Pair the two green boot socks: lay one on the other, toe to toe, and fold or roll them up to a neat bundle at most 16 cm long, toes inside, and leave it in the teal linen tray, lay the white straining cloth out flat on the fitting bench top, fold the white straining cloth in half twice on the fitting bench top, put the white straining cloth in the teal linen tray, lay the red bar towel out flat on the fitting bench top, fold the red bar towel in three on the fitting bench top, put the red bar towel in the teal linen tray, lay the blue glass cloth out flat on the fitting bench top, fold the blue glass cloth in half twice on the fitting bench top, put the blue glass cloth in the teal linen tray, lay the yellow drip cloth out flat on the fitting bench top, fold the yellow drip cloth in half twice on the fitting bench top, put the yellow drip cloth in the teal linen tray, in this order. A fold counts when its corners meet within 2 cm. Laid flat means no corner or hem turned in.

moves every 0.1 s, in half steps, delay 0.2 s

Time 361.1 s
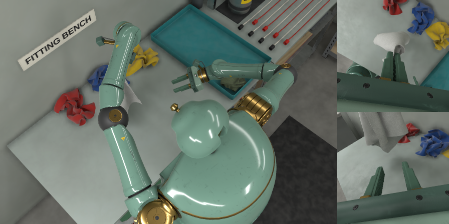C561 R511838468409540485483499599037e632794453 L458776448477597507538502593002e474737376

R510506507501514502500 L490500497500490500500
R518510517501512502500 L494500499500492500500
R520512523500514503500 L494500499500492500500
R509506528501516504500 L494500499500492500500
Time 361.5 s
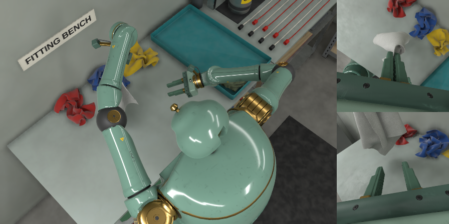C561 R505838464409540493491499600037e630794455 L455776446476597506530502596002e473737375

R491486524507512512500e419430571 L493500498500492500500
R507516502506504508500e411434565 L490500497500490500500
R511538492500500500500 L492500496500490500500
R498524494506500501500 L493498498498490501500
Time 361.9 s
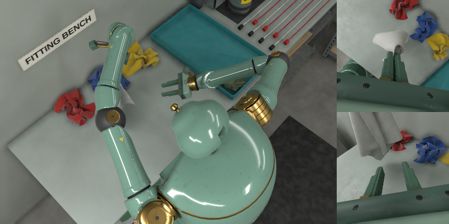C561 R498834461407537501499496600037e624786462 L452776445476597504523502597002e472737375

R481512484504504505500 L489500496498488501500
R468512477498512504500 L483502490500482500500
R458508471500514503500 L476502488500480500500
R458506467501516502500 L474502489500478500500
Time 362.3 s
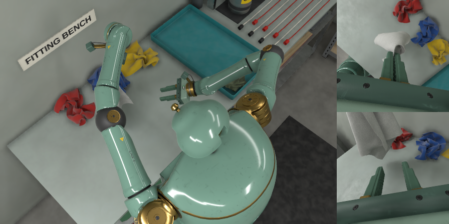C561 R496838457408538505505499600037e617781467 L450776444475597502515502599002e472737375

R462506469498518501500 L478502491500478500500
R463504468498518501500 L480500490500480500500
R462504466500518500500 L479500488498480501500
R459506466501518502500 L479500488500478500500
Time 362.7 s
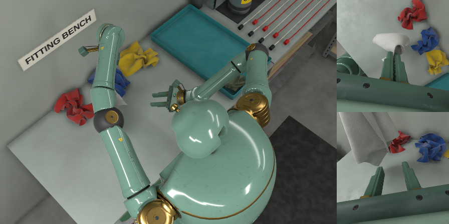C561 R486838450409538517517499598037e603782471 L443777442476597498499502600002e471737374

R462506469500518503500e369540489 L482500489500480500500
R464506472498516501500 L484498489500482500500
R472506479500514500500 L490498493498484501500
R479502486501510502500 L494498495498488501500
